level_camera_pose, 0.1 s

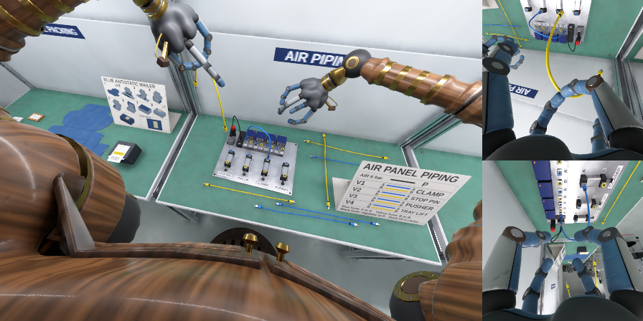R 209 530 569, -57 81 12, -74 -44 -52, 69, tips 0 -44 178, 45 0 178, 0 44 178, -45 0 179. L -128 310 565, 37 87 34, -74 49 -45, 0, tips 0 9 164, 116 0 176, -1 -8 164, -130 0 171. Base. Camera 871, 0 86 50, 100 0 0
R552633392443581512426456448069t500500500i500500500m500500500r500500500 L468578391537587534426549455000t500500500i500500500m500500500r500500500 B500500500

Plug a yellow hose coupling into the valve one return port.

R552632392443581512426456448069 L474575392543585532421552469000t500481482m501529472
